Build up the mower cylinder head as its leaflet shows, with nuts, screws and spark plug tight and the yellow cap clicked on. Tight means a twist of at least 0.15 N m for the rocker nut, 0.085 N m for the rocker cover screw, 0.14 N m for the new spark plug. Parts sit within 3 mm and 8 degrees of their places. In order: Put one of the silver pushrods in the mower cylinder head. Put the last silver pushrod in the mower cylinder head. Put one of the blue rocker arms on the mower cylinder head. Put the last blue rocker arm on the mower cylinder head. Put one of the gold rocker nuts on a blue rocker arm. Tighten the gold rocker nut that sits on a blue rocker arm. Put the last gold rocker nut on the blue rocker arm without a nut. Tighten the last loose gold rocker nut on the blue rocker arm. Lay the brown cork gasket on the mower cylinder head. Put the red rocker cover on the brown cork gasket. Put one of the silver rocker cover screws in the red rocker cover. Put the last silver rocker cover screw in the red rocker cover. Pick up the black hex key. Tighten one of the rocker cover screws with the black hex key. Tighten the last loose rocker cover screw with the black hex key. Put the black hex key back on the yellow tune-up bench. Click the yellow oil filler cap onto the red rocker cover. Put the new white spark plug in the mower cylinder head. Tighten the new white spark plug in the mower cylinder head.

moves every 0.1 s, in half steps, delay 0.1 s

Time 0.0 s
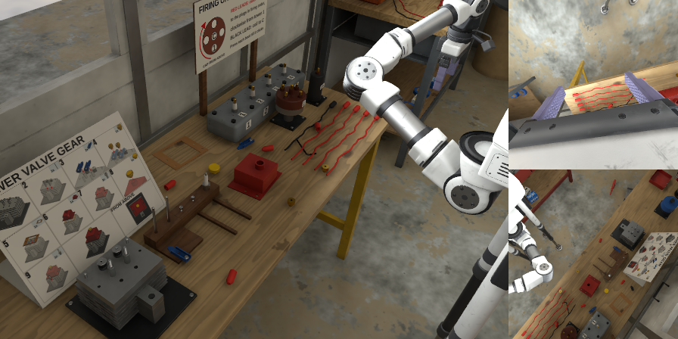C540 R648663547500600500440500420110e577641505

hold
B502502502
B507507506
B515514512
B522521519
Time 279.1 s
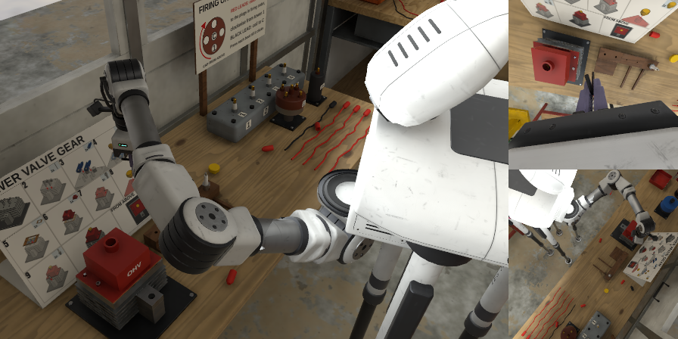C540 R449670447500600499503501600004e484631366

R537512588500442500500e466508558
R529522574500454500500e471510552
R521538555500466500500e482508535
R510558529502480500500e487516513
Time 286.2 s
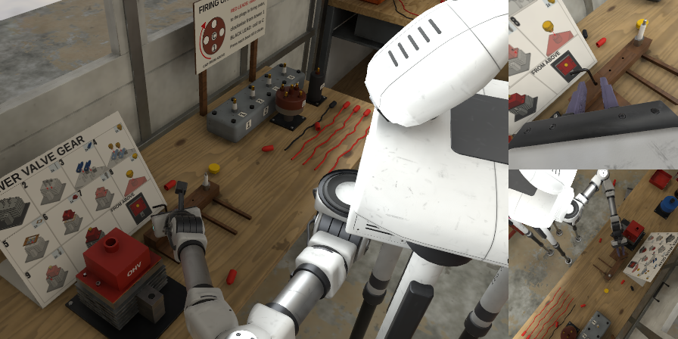C540 R458719458471558576594501535026e505664331

R489514519500510498500
R489516523500508500500
R491516523
R495510514500502500500
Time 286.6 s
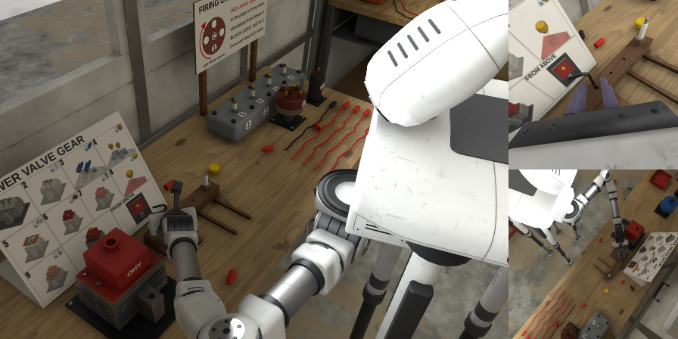C540 R456722464475558578595500530026e499664335

hold
hold
R500500500500500500474
hold
hold
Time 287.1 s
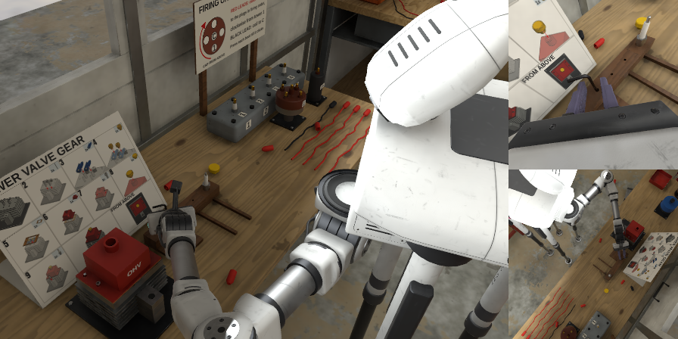C540 R456722464476558578596500530026e498664336

hold
hold
hold
hold
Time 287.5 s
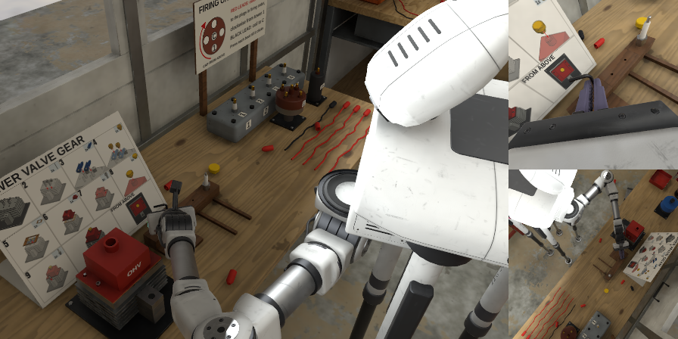C540 R456722464476558578596500529005e498664336

hold
R502486500
R502468500
R504448502500502500500
R508438504496508500500
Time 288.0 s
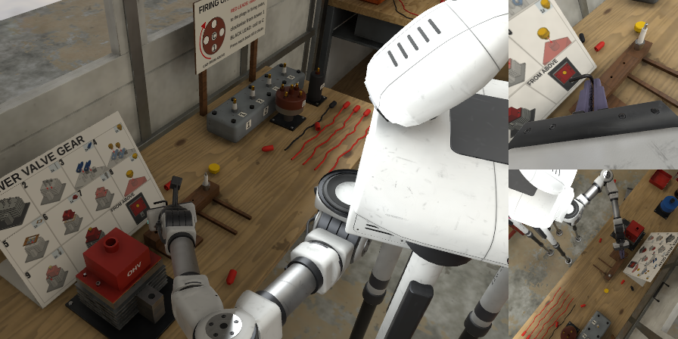C540 R456714464477558578596500528005e499658336

R525450518488524499500
R546466531480540497500
R563488542474554496500
R573504545468564500500
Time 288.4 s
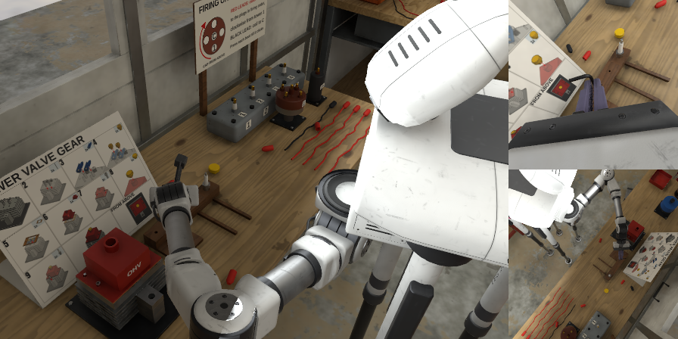C540 R465708469498569573600501502004e494655342

R575512545468568504500
R573514545467568508500
R571514543467568512500
R569512544469566516500
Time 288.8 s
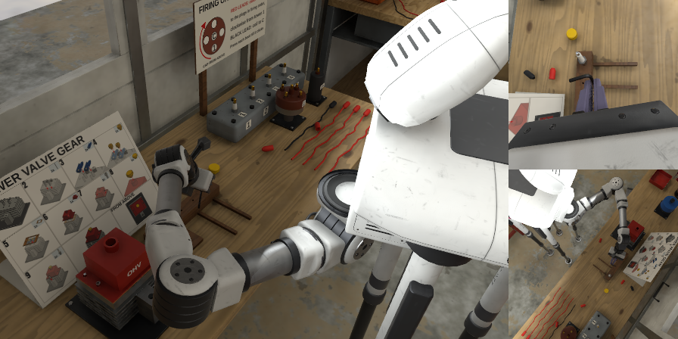C540 R481711479525585547588501452004e478653362

R565512544473566520500
R563512542477566523500
R561512544480566527500
R559512548482566529500
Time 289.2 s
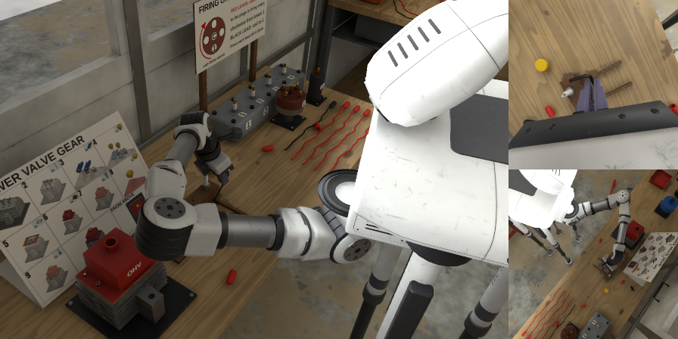C540 R495714489525595517554501416004e469646390

R559510550486566531500
R559508552490566533500e500494626
R559508552496566534500e507504619
R559510554500566534500
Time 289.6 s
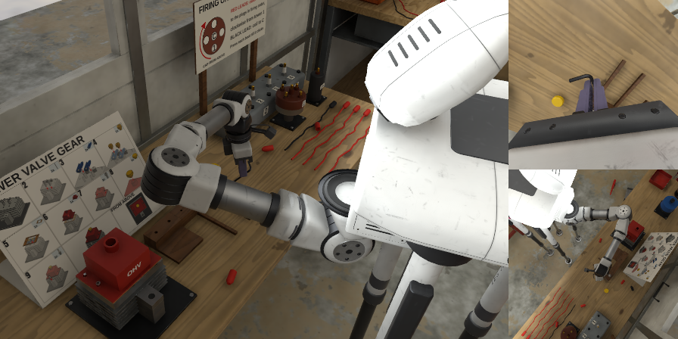C540 R508716500505600501506501400004e469644417

R559510556504566534500e524492604
R559510556506566532500e522516596
R559516558510566531500e523518584
R560520560516566529500
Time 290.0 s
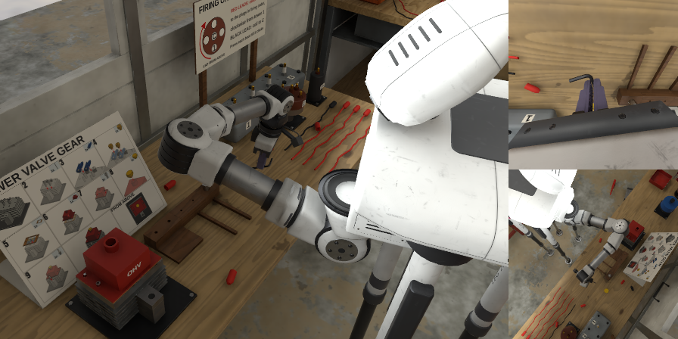C540 R520719512482598508457500410004e475645439

R562524560520566527500
R562530558523566523500
R562536558525564520500
R561538558527562518500
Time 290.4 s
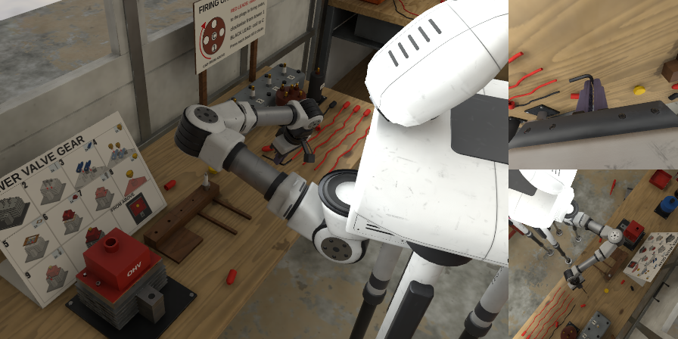C540 R534725525475590535419500441004e481646451

R553538549523554513500
R542536539520542507500
R528542528512524503500
R519546523506510500500
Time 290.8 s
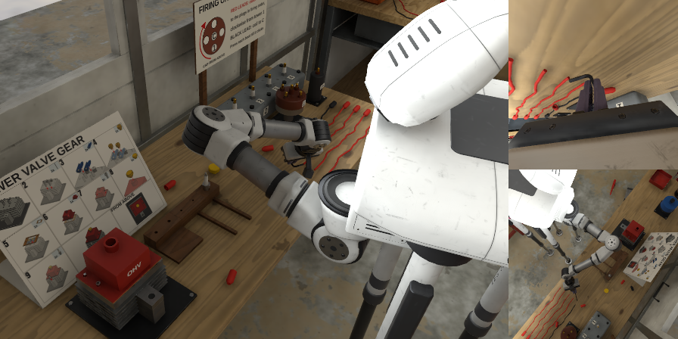C540 R543733534482582554405500469004e483652458

R522532535
R531514550
R537504556
R537502556
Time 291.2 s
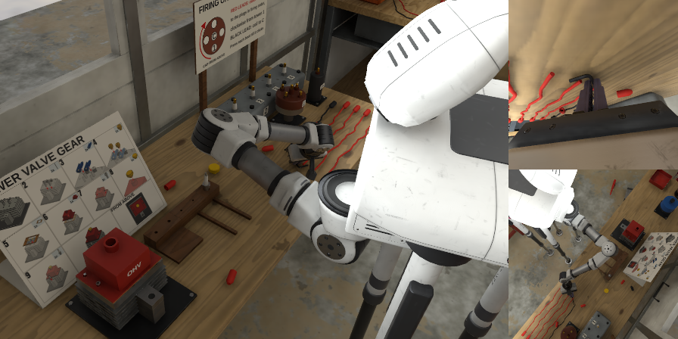C540 R550738544483582555405500470004e489657467

R531500546
R522498533
R511498519
hold
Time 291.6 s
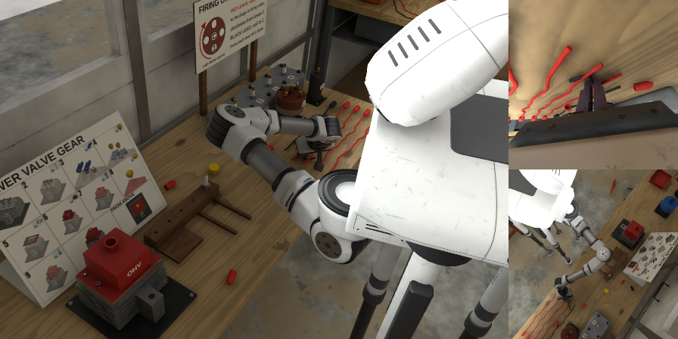C540 R555738552483582555405500470004e495658472

hold
hold
R502502500
R502506500
R502508498
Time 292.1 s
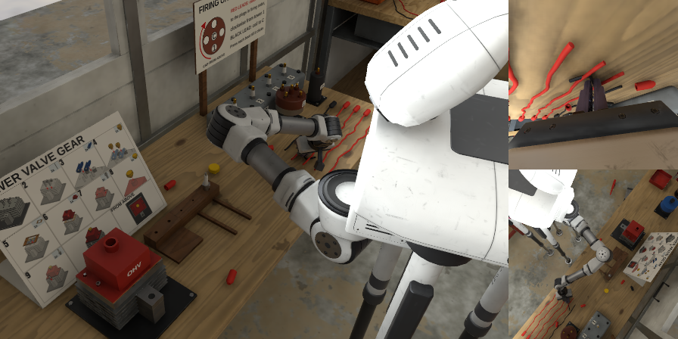C540 R555738552483582555405500470004e495659473

R500508498
R500510498
R500500500
hold
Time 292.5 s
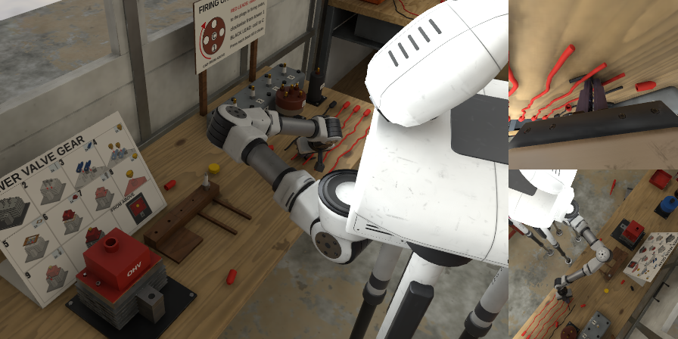C540 R555738552483582555405500470004e495659473

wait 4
R500500500500500500514
R500500500500500500509
hold
hold
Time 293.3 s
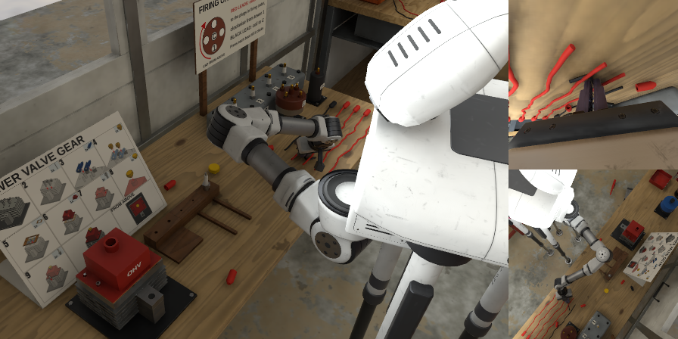C540 R555738552483582555405500470014e495659473

hold
hold
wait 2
R498486500
R496470500
